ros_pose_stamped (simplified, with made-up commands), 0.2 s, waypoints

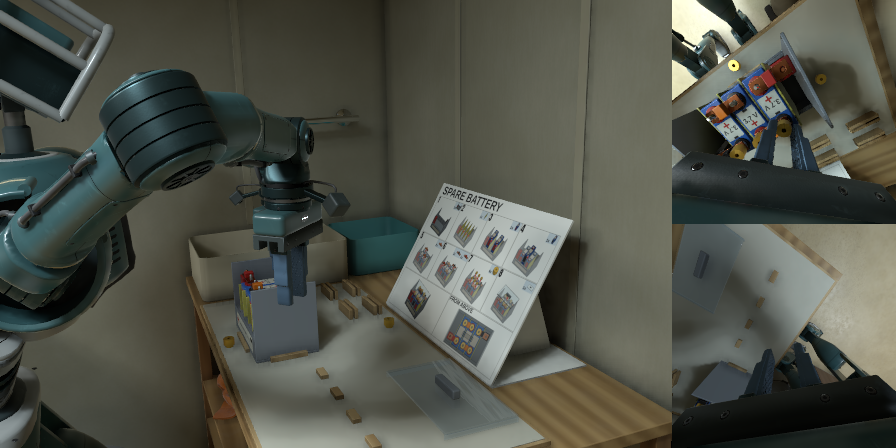R 366 -209 1001, -2 1 -100, -71 -70 1, 28. L 445 165 930, 0 0 -100, 72 70 0, 20. Base. Camera 158 -999 1289, 32 92 -23, 94 -34 -5
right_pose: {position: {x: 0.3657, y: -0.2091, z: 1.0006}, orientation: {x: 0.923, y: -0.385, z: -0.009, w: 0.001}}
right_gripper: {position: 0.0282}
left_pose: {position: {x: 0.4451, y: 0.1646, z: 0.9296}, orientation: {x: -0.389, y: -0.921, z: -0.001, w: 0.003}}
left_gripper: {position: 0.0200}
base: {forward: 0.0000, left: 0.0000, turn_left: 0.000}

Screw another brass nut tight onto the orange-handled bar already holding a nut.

right_pose: {position: {x: 0.3659, y: -0.2089, z: 0.9999}, orientation: {x: 0.922, y: -0.388, z: -0.006, w: 0.001}}
left_pose: {position: {x: 0.4452, y: 0.1647, z: 0.9295}, orientation: {x: -0.748, y: -0.663, z: -0.002, w: 0.002}}
left_gripper: {position: 0.0003}
base: {forward: 0.0000, left: 0.0002, turn_left: 0.000}
